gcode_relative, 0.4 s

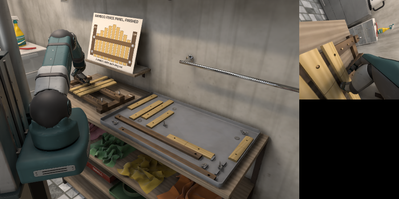R 139 750 65, 47 13 -87, -55 82 -18, 18, tips 15 24 125, 15 69 126, 6 45 63. Base. Camera 202 -667 650, 21 86 -46, 97 -23 0

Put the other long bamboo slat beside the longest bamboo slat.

G91 G1 X0.0 Y1.6 Z-2.9 A0.0 B0.0 C0.0 S2.7
